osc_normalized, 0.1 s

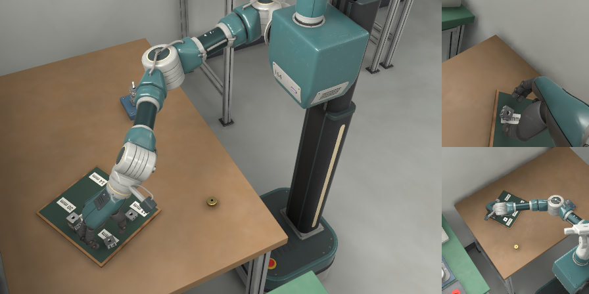R 681 147 45, 1 0 -100, 100 6 1, 50, tips 15 14 125, 24 80 126, 6 79 126, -10 40 66, -22 40 59. Base. Camera 720 776 975, -33 -60 -73, -89 47 1

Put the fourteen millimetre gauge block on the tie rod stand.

[0.000, 0.001, -0.011, 0.002, 0.001, 0.007, 0.02, 0.000, 0.018, 0.000, 0.000, -0.019, 0.000, 0.000, -0.019, 0.000, 0.000, 0.000, 0.000, 0.000, 0.000, 0.000, 0.000, 0.000, 0.000]
